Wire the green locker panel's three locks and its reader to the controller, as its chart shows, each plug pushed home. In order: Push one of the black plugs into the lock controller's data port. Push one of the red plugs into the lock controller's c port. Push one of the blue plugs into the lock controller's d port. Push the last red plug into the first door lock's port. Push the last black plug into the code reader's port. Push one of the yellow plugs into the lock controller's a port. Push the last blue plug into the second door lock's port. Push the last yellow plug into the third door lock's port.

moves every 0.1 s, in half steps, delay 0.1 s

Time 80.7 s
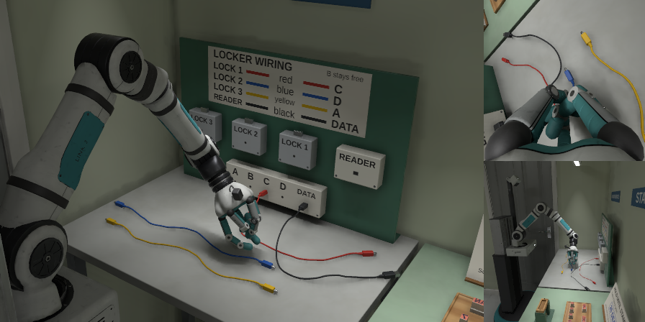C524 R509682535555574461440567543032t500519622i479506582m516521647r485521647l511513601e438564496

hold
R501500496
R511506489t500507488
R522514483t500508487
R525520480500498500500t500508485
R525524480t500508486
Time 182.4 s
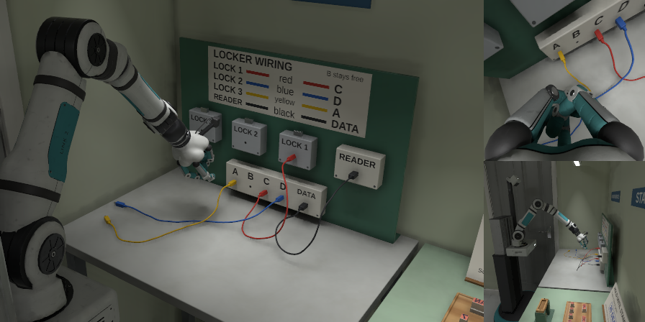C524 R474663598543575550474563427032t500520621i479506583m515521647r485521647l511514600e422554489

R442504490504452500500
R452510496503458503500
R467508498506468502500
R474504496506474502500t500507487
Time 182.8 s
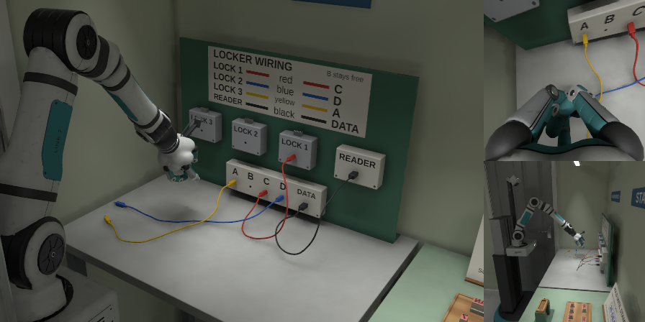C524 R462664597525574563497566425032t500520622i479506583m515521647r485521647l511514600e422551485

R475504497504476501500t500508486
R472506495504474501500
R461510496505466504500t500507489
R450510496509456505500
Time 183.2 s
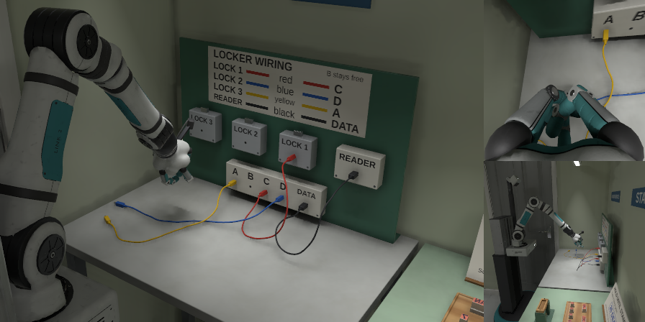C524 R456665597513572568509568427032t500520621i479506583m515521647r485521647l511514600e422551484

R445510498508452507500
R446508501505452508500
R444508502502452511500t500507487
R442510501498450512500t500508486
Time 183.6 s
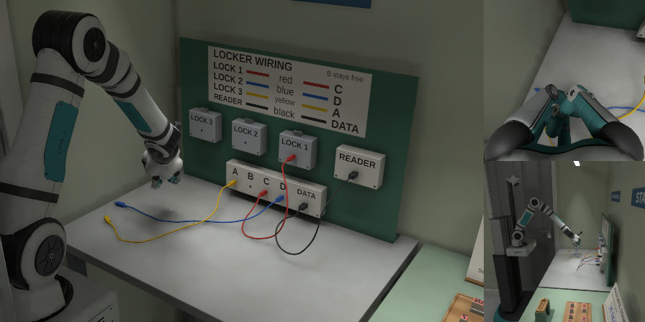C524 R441668598480568570532572439032t500520621i479506583m515521647r485521647l511514600e426553487

R446508501495448509500
R452506503493446506500t500507489
R453504505492444503500
R452512507489446500500
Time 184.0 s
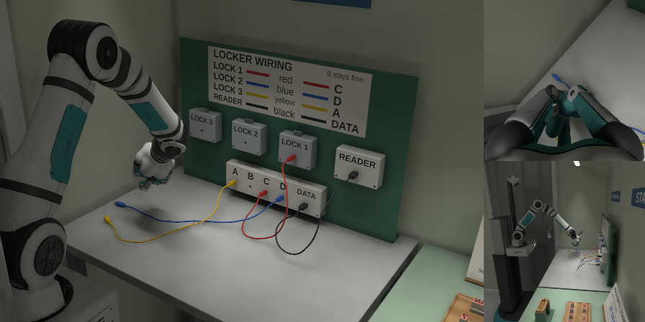C524 R429670598452570552552571452032t500520621i479506583m515521647r485521647l511514600e429559494

R451530509488452498500
R455544510491462496500t500507487
R469542509496478499500t500508486
R483530506
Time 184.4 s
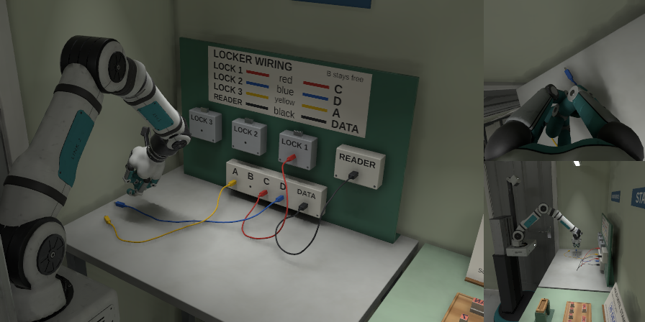C524 R419679600441574532565567464032t500520621i479506583m515521647r485521647l511514600e429568505

R493512502500500500500t500507489
hold
hold
hold
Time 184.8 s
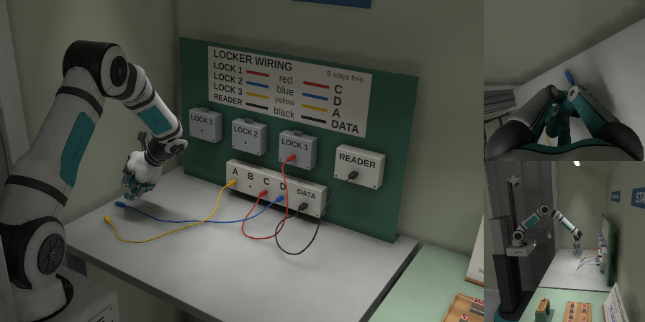C524 R418681601441574532565567464032t500520621i479506583m515521647r485521647l511514600e429569506

Rt500507487
Rt500508486
hold
Rt500507489
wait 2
R490508503
R479520509502498501500t500507487
R472528511t500508486
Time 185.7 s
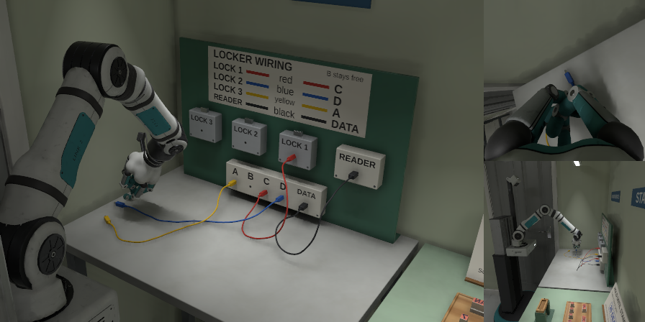C524 R417682602441574532565567464032t500520622i479506583m515521647r485521647l511514600e429570506

R473528509
R481526505501500498500t500507489
R490524503
R496518500
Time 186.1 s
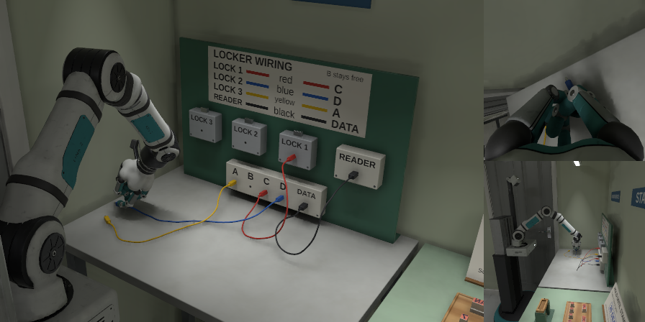C524 R412689604441575532566567465032t500520621i479506583m515521647r485521647l511514600e427575511

R498514499
R501506498t500507487
Rt500507486
hold
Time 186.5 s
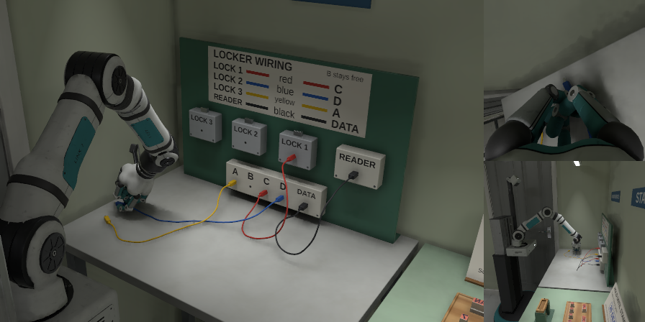C524 R411692604441575532566567465032t500520620i479506583m515521647r485521647l511514600e427576512

Rt500507489
Rm496495500r503495500
Rm494492498r505492498
Rt500507488m493491495r506491496
Rt500507487m492489493r508490494
Rt500508486m491491493r509491493
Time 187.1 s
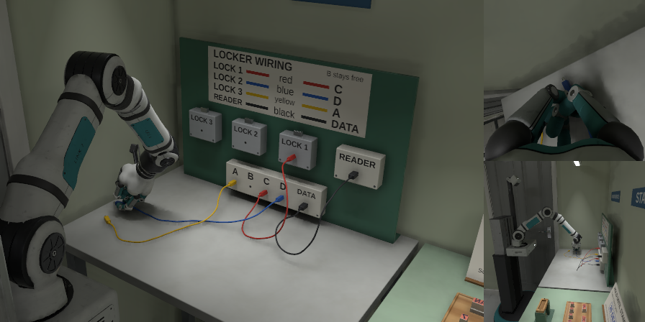C524 R411692604441575532566567465022t500520622i479506583m512514645r487514645l511514600e427576512

Rt500508485m490492493r512493493
Rm487495493r514495493
Rt500507489m486496493r514496493
hold
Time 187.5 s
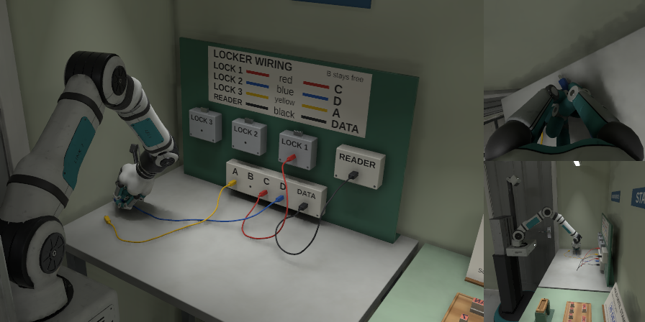C524 R411692604441575532566567465016t500520620i479506583m511508642r489508642l511514600e427576512

hold
R501478496
R507456494502506501500
R525448490506524500500
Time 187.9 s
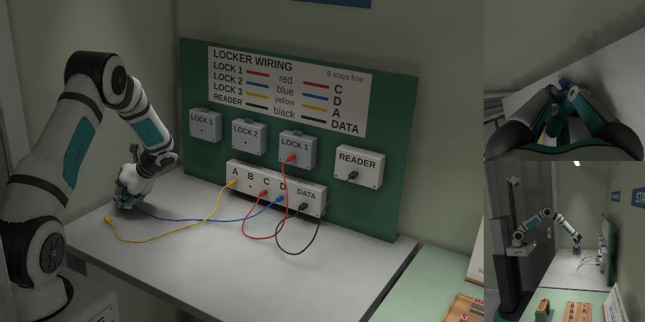C524 R412689604442574532566567465015t500520622i479506583m511507642r489508642l511514600e427573509

R546452486511540498500
R563456486515550495500
R572462485514554491500
R572464485511552487500
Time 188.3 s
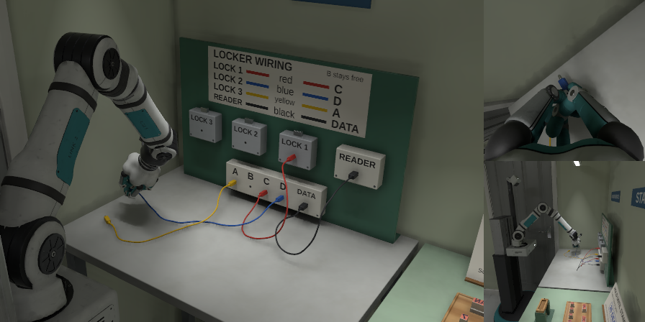C524 R423679602457572555554569452016t500520621i479506583m511507642r489508642l511514600e426561497

R574464486508552484500
R577462489505550481500
R577460489503550482500
R576460487498550482500
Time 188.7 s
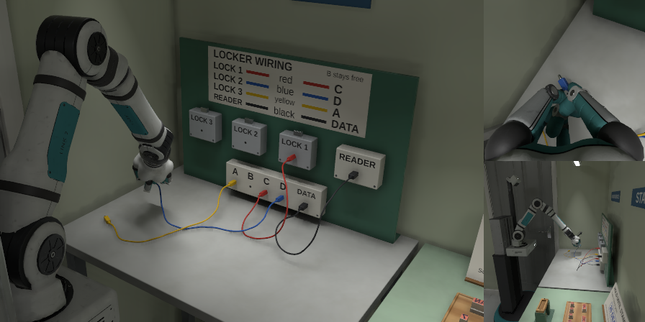C524 R439672601486571569542567439015t500520622i479506583m511507642r489508642l511514600e424555490

R572462487495546485500
R550470492497532490500
R527482496500518496500
R514490497499512497500
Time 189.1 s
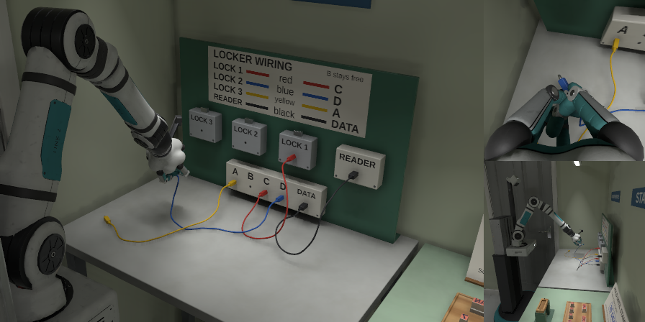C524 R454665598515572567527562427015t500520621i479506583m511507642r489508642l511514600e421551484

R512490496499510497500
R515488495500510496500
R519488496500510496500
R517488496501510496500
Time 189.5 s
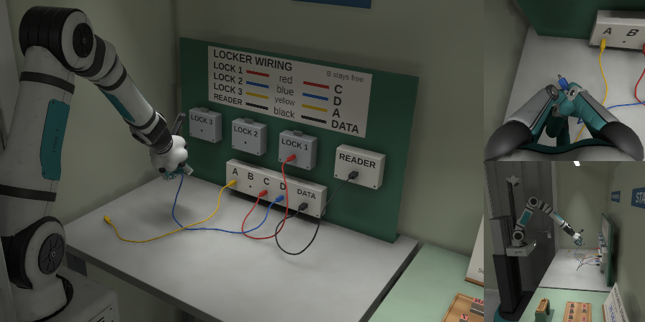C524 R458663597523573564521561423015t500520621i479506583m511507642r489508642l511514600e420550483

R515490495501510496500
R515490495501510496500
R517488494501510498500
R539480494500524496500
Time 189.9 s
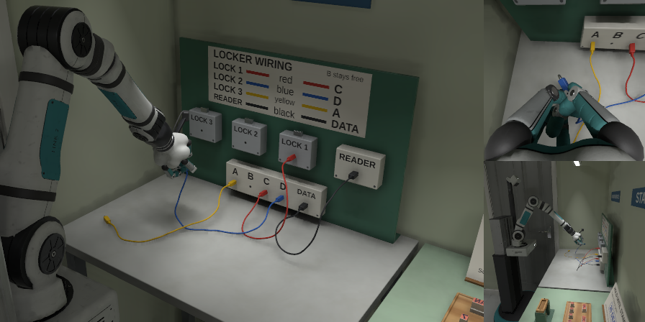C524 R462661597530572563517561422015t500520622i479506583m511507642r489508642l511514600e420550483

R564470495498540493500
R576466493496550494500
R578464492494552498500
R578466503494546504500
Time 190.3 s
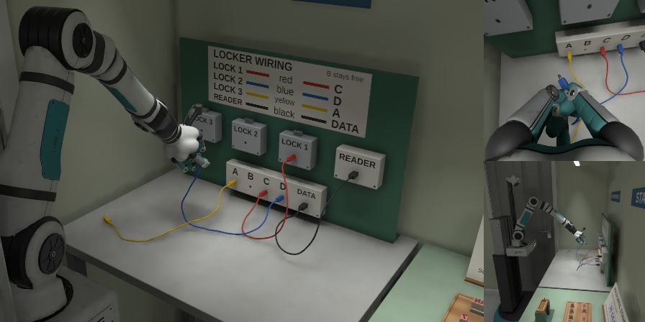C524 R476655595549572549494559419015t500520621i479506583m511507642r489508642l511514600e421552485

R578472515495540507500
R566480528496528505500
R552486537497514503500
R538490536499506502500
